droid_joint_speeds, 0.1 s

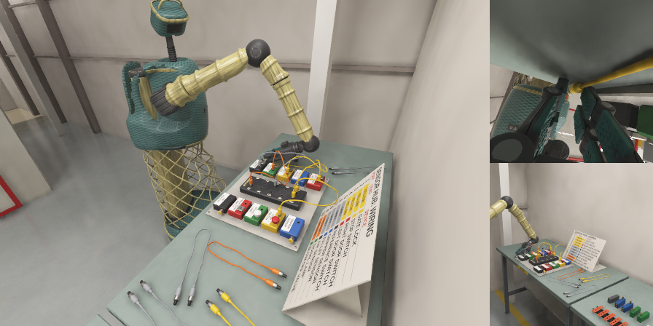R joints 117 -4 -13 89 13 -93 -7, 605 -256 890, -88 16 -46, -18 -98 0, 20. Torso joints 636. Base. Camera 675 -1313 1510, -16 84 -52, 99 16 -5

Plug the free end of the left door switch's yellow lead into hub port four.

[0.00, 0.00, 0.00, 0.00, 0.00, 0.00, 0.00, 0.91, 0.000, 0.000, 0.000, 0.00]
